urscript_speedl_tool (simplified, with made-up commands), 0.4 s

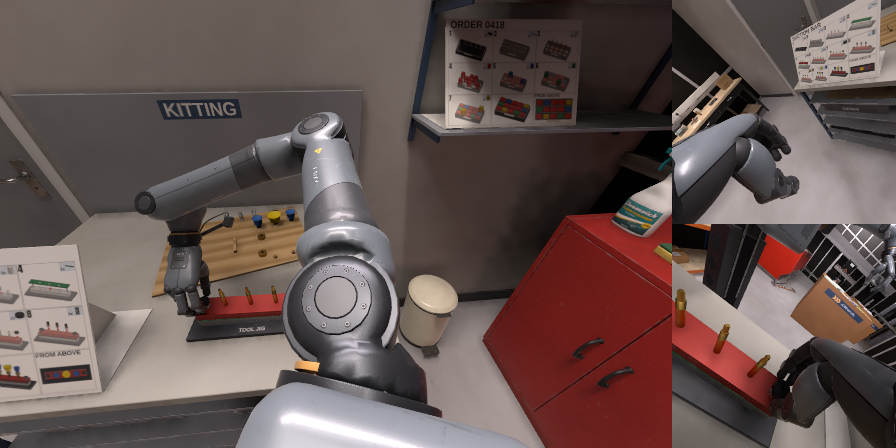R -315 483 353, -1 100 0, 7 0 -100, 30, tips 16 23 123, 26 69 124, 6 70 124, -14 43 57. L -456 286 -293, 0 100 0, 87 0 -49, 32, tips 17 -22 124, 26 -71 124, 6 -71 124, -13 -40 67. Base. Head -77 36. Camera 1414, 0 59 80, 100 0 0

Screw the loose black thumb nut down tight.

right: speedl(in_tool([-0.001, -0.005, -0.001, 0.00, 0.02, -2.06]), a=5)
right: rq_move(197)
right: set_thumb([0.000, 0.013, 0.000])
right: set_index([0.001, -0.008, 0.000])
right: set_middle([0.000, -0.010, 0.000])
right: set_ring([0.000, -0.005, 0.024])
left: speedl(in_tool([0.000, 0.000, 0.000, 0.00, 0.00, 0.00]), a=5)
left: rq_move(170)
left: set_thumb([0.000, 0.000, 0.000])
left: set_index([0.000, 0.000, 0.000])
left: set_middle([0.000, 0.000, 0.000])
left: set_ring([0.000, 0.000, 0.000])
set_base([0.000, 0.000, 0.000])
set_head([0.00, 0.00])
